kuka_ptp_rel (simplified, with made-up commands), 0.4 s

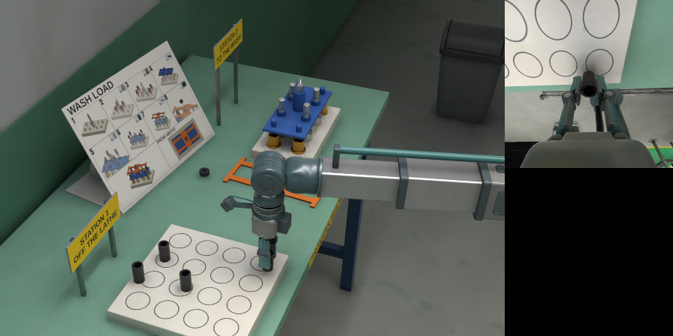R joints -11 91 133 133 0 -91 16, 762 140 45, 0 0 -100, -8 -100 0, 24. Torso joints 653. Base. Camera 464 1264 1138, 23 -77 -59, -96 -28 0

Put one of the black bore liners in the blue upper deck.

PTP_REL {A1 0.00, A2 0.84, A3 0.2, A4 0.2, A5 0.00, A6 -0.85, A7 0.00}
GRIP(0.0)
